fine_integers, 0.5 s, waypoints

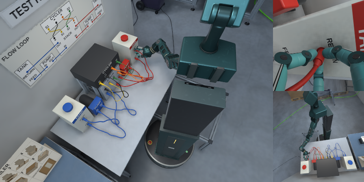R 507 449 968, 22 92 -32, 77 4 64, 10, tips 0 -11 150, 14 8 149, -11 6 150. Base. Camera -485 114 2055, 47 18 -86, 25 -97 -6
50701,44884,96844,-11693,-19854,-15842,1037,0,-1121,15023,1433,827,14914,-1100,635,14960,0,0,0

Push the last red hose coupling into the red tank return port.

50658,44375,96821,-11717,-19888,-15862,1468,0,1181,13527,-1154,-1065,12866,1785,-1056,12689,24,0,25
